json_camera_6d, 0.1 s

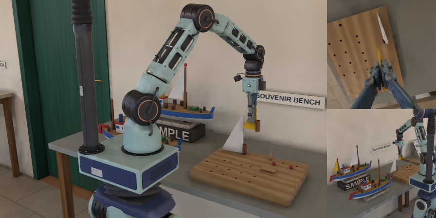R 383 39 1444, 4 96 26, 57 -24 79, 3. Base. Camera 609, -1 -96 -26
{"arm": {"position": [0.383, 0.039, 1.444], "rotation": [-0.819, -0.116, 0.562, 0.573, -0.236, 0.785], "gripper": 0.003}, "base": [0.000, 0.000, 0.000]}

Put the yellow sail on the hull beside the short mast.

{"arm": {"position": [0.333, 0.014, 1.452], "rotation": [-0.819, -0.120, 0.561, 0.573, -0.229, 0.787], "gripper": 0.000}, "base": [0.000, 0.000, 0.000]}
